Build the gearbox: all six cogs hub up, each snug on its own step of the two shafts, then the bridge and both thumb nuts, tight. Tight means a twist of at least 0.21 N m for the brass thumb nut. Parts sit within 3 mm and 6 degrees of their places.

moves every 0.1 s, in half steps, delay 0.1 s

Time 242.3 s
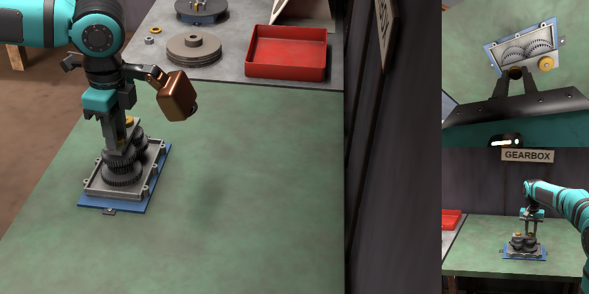C538 R449655453500600500529500596027

R498496501500520500500
R498496501500528500500
R498496501500530497500
R498496501500522497500
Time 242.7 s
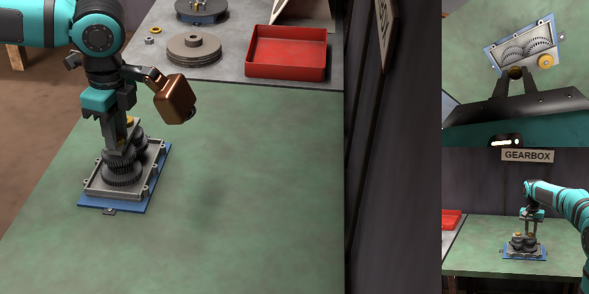C538 R449655453499600500539500592027

hold
hold
R498496501500502500500
hold
hold
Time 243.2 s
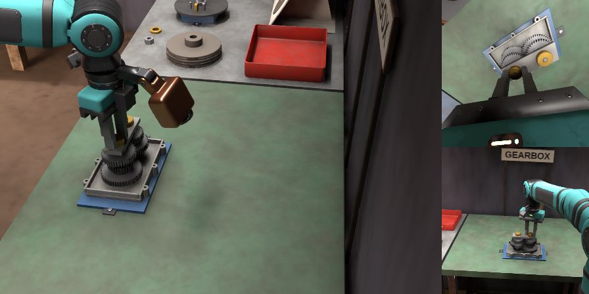C538 R449655453500600500546500589026

R498496501500510500500
R498496501500520500500
R498496501500528500500
R498496501500530500500
R498496501500524500500
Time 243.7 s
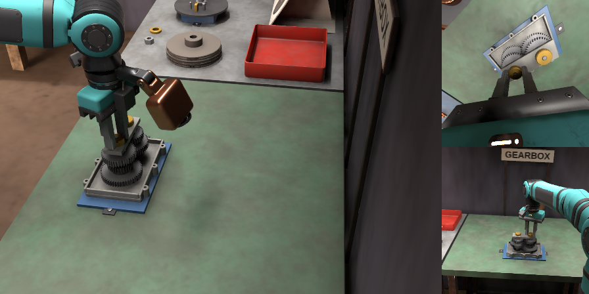C538 R449655453500600500552500585026

hold
hold
hold
hold
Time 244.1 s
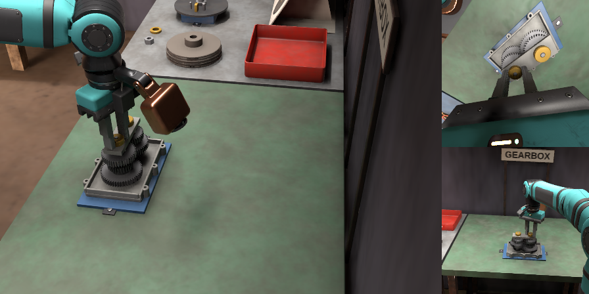C538 R449655453500600500560500580027

R498498501500512500500
R498498501500522500500
R498498501500530500500
R498498501500532500500
